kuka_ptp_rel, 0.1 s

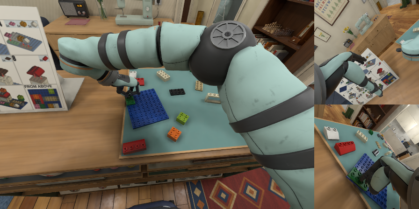R joints 131 15 -99 65 -132 138 -84, 556 28 32, 0 0 -100, 20 -98 0, 0, tips 12 38 71, 17 28 99, 4 37 63. L joints 131 84 -55 96 145 -135 94, 503 278 332, 0 0 -100, -100 0 0, 81, tips 13 10 103, 18 -89 104, 3 -90 105. Torso joints 107. Base. Head -9 32. Camera 250 -12 348, 63 -13 -77, -14 -99 5

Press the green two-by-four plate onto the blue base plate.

R: PTP_REL {A1 -0.24, A2 -0.15, A3 0.01, A4 -0.10, A5 -0.06, A6 -0.17, A7 0.19}
